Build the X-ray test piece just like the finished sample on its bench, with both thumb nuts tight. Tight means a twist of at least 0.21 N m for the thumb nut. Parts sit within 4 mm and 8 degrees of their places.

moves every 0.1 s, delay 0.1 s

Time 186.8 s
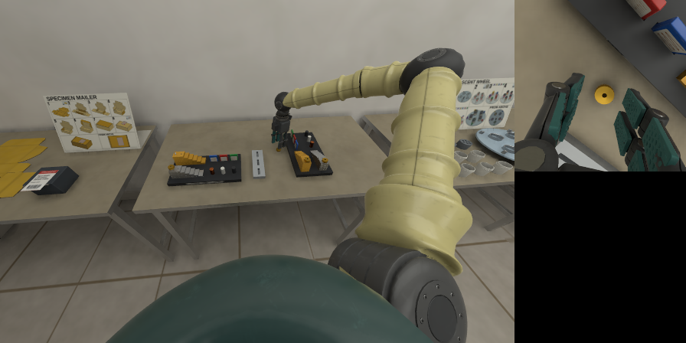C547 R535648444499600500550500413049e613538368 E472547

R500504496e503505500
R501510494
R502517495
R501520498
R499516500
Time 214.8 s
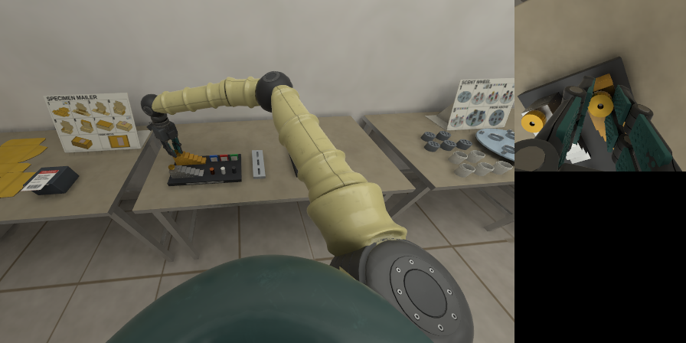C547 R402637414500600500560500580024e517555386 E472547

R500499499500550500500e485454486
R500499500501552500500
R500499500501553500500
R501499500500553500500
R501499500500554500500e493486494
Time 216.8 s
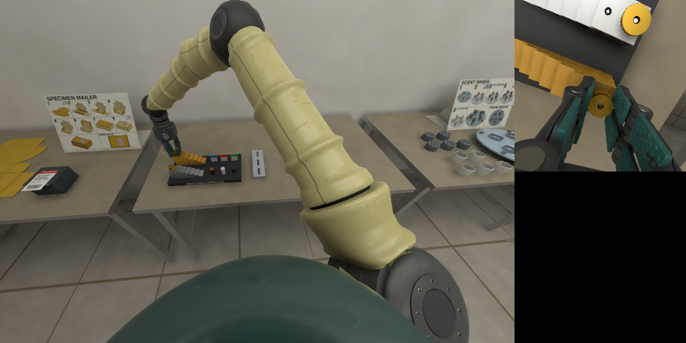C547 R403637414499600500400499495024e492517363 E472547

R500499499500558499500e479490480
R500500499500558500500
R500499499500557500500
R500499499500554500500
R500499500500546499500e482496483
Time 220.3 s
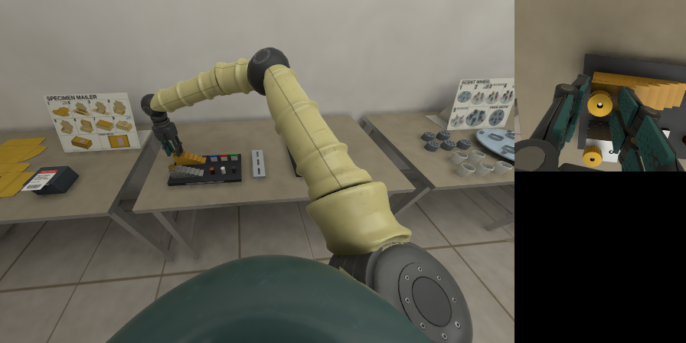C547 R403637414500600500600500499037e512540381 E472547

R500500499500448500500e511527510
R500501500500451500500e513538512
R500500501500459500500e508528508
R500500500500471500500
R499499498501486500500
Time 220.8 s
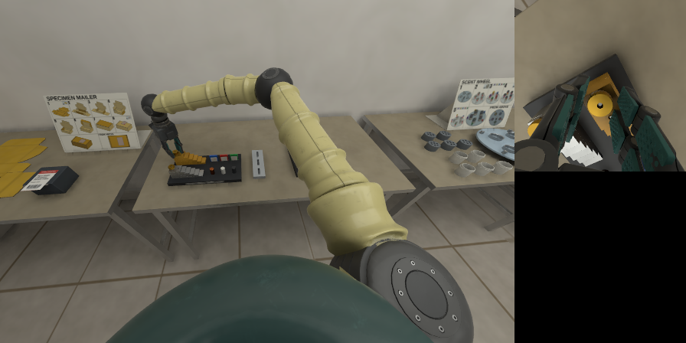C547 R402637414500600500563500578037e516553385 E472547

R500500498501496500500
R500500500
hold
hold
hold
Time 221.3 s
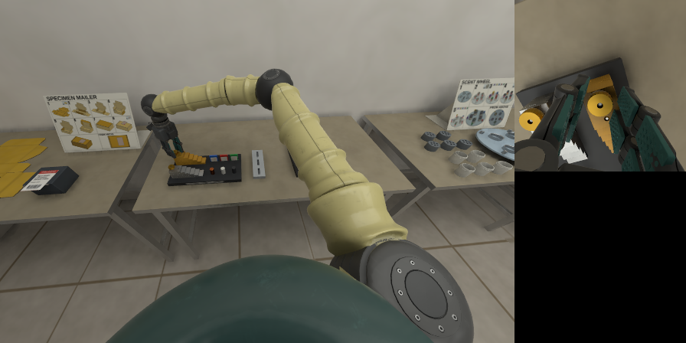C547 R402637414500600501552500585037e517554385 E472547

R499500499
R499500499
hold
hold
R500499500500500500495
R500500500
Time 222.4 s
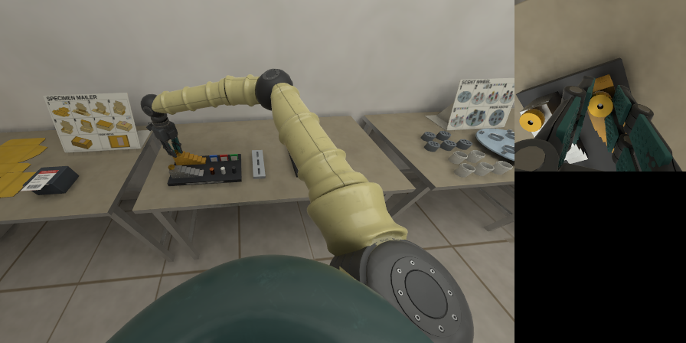C547 R402637414500600501552500585025e517554385 E472547

hold
R500500499500506500500e500504501
R500500499500523500500
R500500499499539500500e495485496
R500500499499548500500e489472492
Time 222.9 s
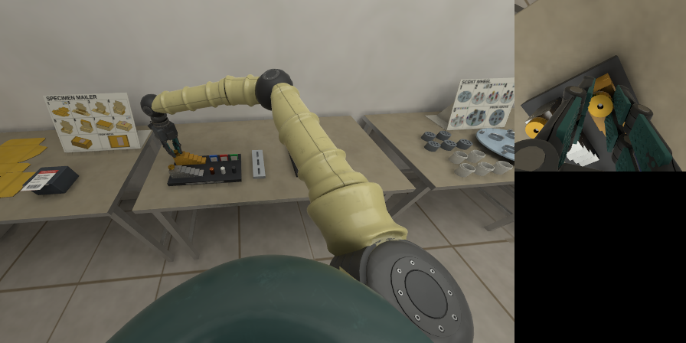C547 R402637414500600500576500565024e516551384 E472547

R500500499500551500500
R500500499500552500500
R500500499500552500500e494487495
R500500499500552500500
R500500499500552500500e494488495
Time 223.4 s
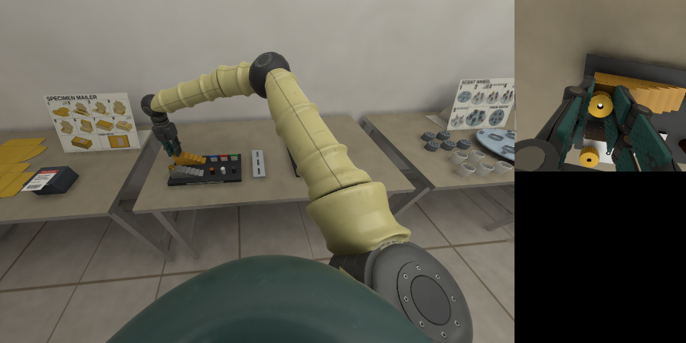C547 R402637414500600500599500485024e512542382 E472547

R500500499500553500500
R500500499500554500500e493488494
R500500499500555500500
R500500499500555500500
R500500499500555500500e491486492
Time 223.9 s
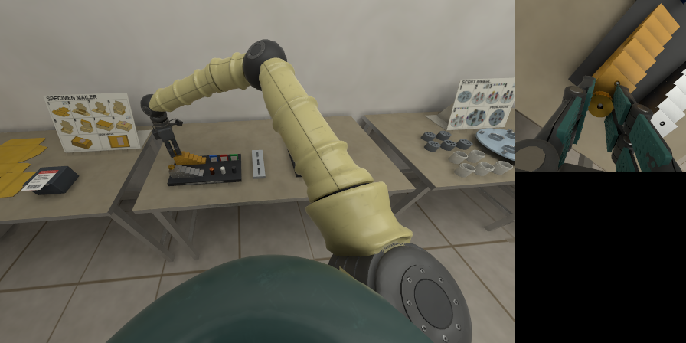C547 R402637414500600500540500409024e509535378 E472547

R500500499500555500500
R500500499500555500500e491486491
R500500499500555500500
R500500499500555500500
R500500499500556500500e487485488
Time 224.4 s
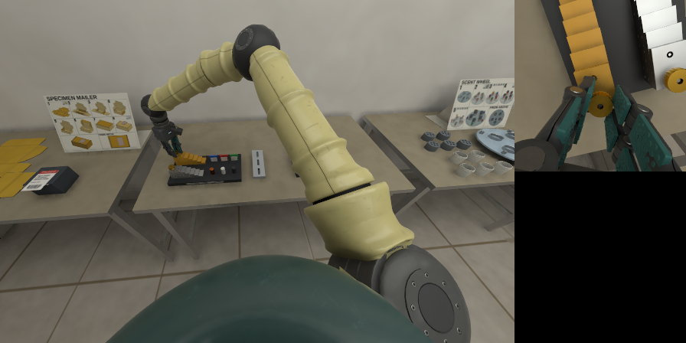C547 R402637414500600500435500424024e502526372 E472547

R500500499500558500500
R500500499500558500500
R500500499500552500500e485487486
R500500499500538500500
R500500499500525500500
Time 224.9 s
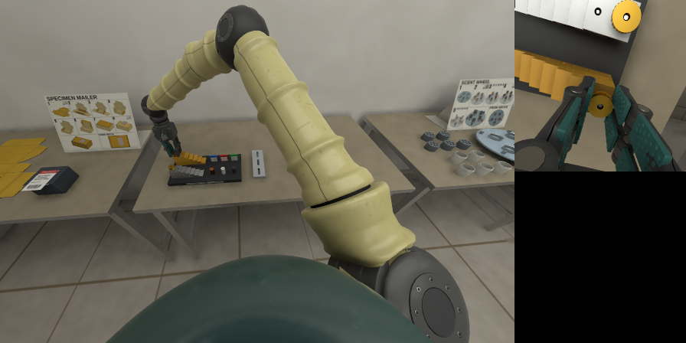C547 R402637414500600500400500507024e495519366 E472547

R500500499500521500500
R500500499500520500500
R500500499500520500500e495496495
R500500499500520500500
R500500500500495500500
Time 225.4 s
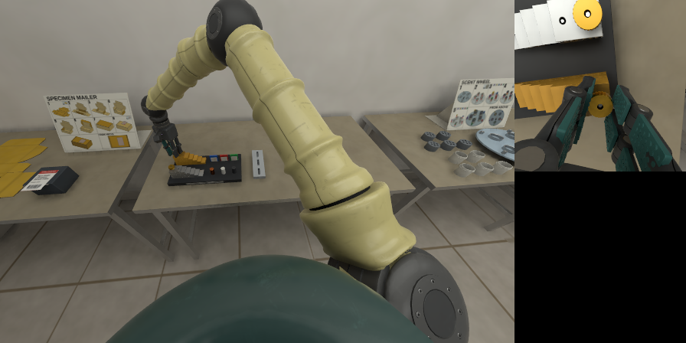C547 R402637414500600501408499538024e492517363 E472547

hold
hold
hold
hold
R500499500500499500516
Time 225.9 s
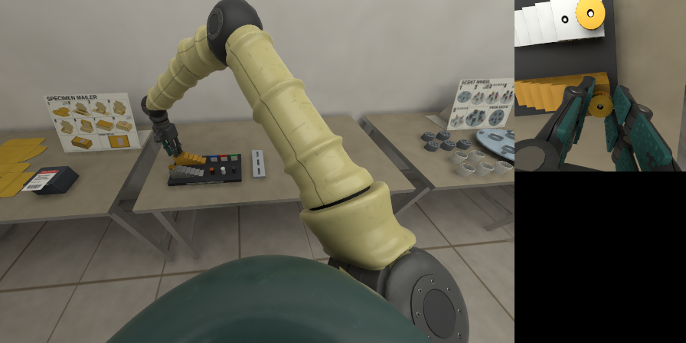C547 R402637414500600500405500532024e492517363 E472547

R500498500
R500493500
R500487499500498500520
R502483498500493499500
R504481497500487499500
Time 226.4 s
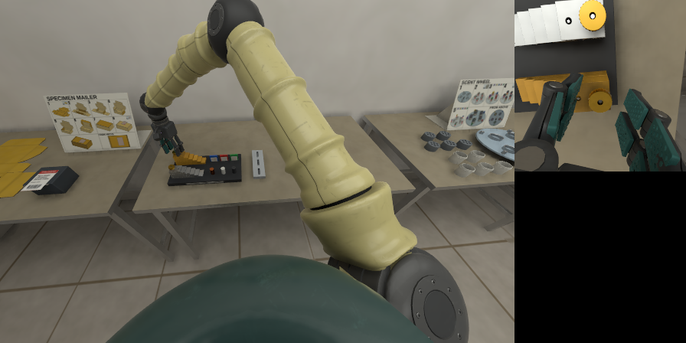C547 R403634414500600500404500530059e493516363 E472547

R510480495500478500500
R517479491499470500500
R522479488499469500500e533486507
R524483486500472500500e534486506
R522488487500478500500
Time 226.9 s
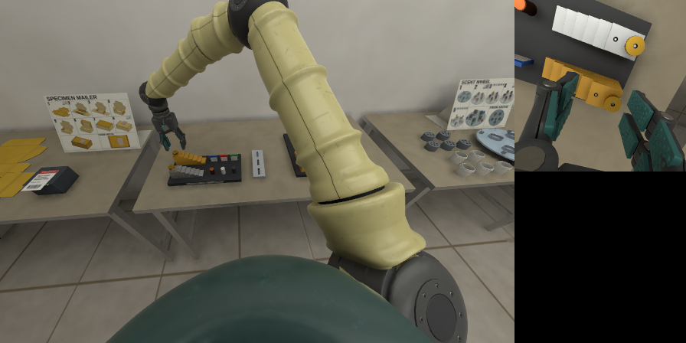C547 R412622409500600501402500479060e508507364 E472547

R519492489499482500500
R520491488499481499500
R523491487500480499500
R520492489500485500500
R513494492500491500500e518497503
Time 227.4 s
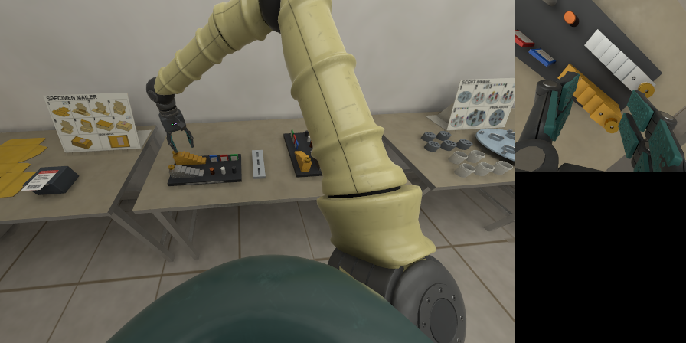C547 R422618403500600501414500449060e518502365 E472547

R506498496e509500503
Re502501501
hold
hold
hold
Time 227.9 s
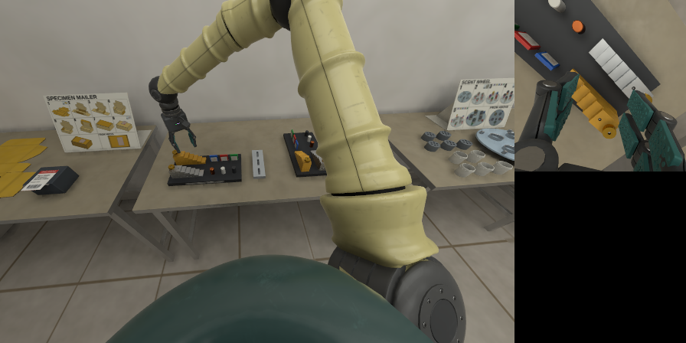C547 R425617401500600501417500445060e523501365 E472547

hold
hold
R500500500
hold
hold
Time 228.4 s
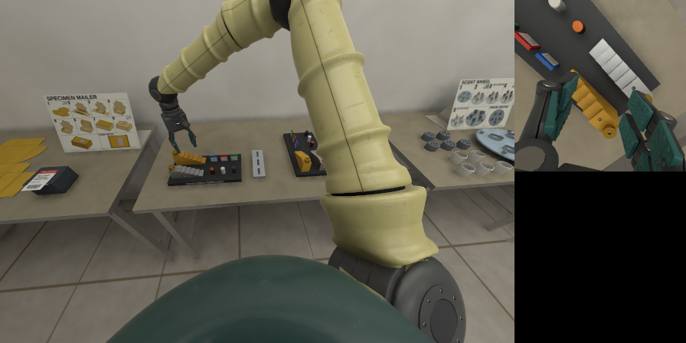C547 R425617402500600501417500445060e523501365 E472547

hold
R500500500
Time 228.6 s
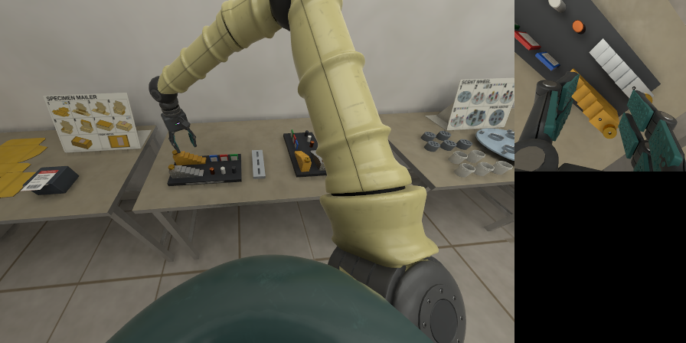C547 R425617402500600501417500445060e523501365 E472547

done
